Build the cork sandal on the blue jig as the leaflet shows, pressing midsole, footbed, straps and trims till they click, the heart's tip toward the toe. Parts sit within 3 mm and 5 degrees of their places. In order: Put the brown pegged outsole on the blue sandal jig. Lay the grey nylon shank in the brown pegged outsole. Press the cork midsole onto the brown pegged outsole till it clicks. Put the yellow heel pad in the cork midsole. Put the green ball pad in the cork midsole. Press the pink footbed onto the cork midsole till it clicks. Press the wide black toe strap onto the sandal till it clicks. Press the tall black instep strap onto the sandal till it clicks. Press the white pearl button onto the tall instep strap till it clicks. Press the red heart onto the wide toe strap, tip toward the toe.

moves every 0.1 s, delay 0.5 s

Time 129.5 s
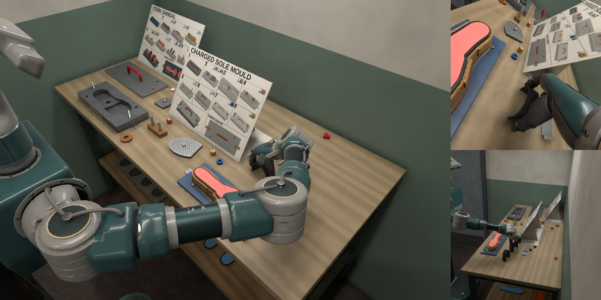C543 R529687427500600500445500583090t515494624i523599626m506599625r490540566l479539560e523614333

Rt499500500i501497500m500499500
Ri500497500
Rt500502500i500502500m500499500
Rt501517501i499497501m500493500r500500498l500500499
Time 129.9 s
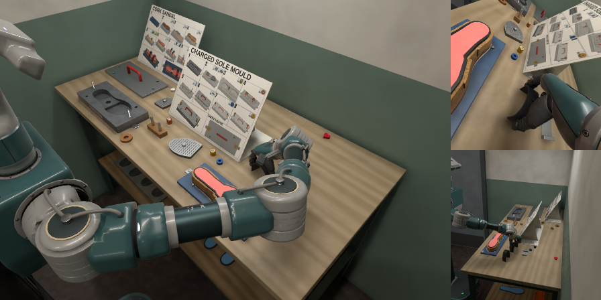C543 R529687427500600500445500583083t515498625i523596626m506596625r490540566l479539560e523613334

Rt502530500i499489501m500486499r500500497l500500497
Rt502537497i499482501m500481498r500500497
Rm500480498r500500497l501500497
Rr500500497
Rm499480498r500500497l501500498
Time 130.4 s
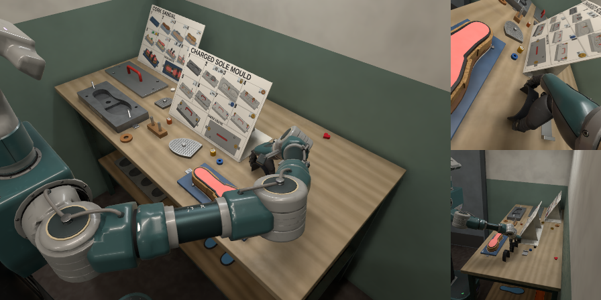C543 R529687427500600500445500583082t515498624i524594626m506594625r490540566l479539560e523613334

R499497500r500500497l500500498
R499488500
R498475500500501500500r500501497l500500498
R497460498500503499500
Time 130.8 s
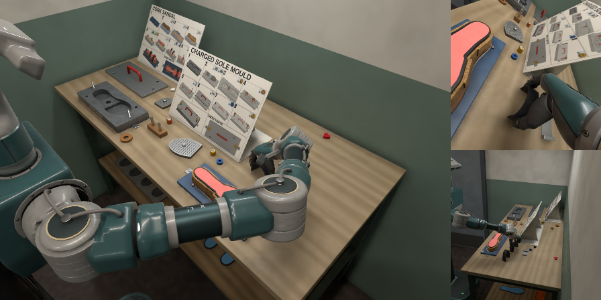C543 R529687427500600500445500583077t515502625i524594626m507594625r490540563l479539556e523613334

R496452496500505499500e502474488
R493458491500510500500r499501498l500501499e501470480
R489471486500516500500e501473475
R487485483500519500500e500477472
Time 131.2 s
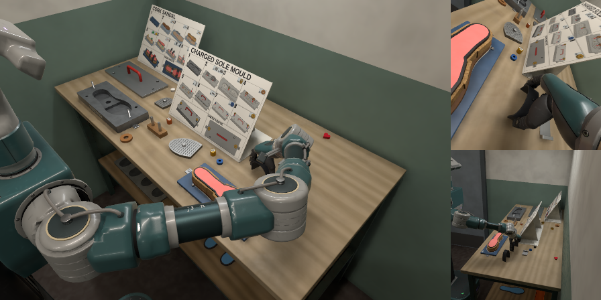C543 R529684427500600500445500583077t515502625i523594626m506594625r490540559l479539554e523613333

R486493483500520500500r500502499l500501499
R486499483500520501500
R486500484500519500500e497483481
R486500484500519500500e497486483
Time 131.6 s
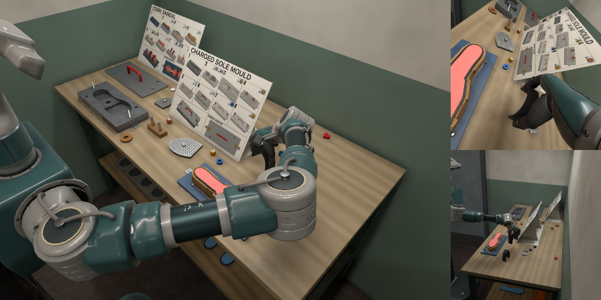C543 R528668424500600500454500589077t515502625i523594626m506594625r490541557l479540552e524602327

R486499483499520500500e497489483
R485499483499520501500e497492485
R486500483500520500500e498498485
R486500484500519500500e500506483
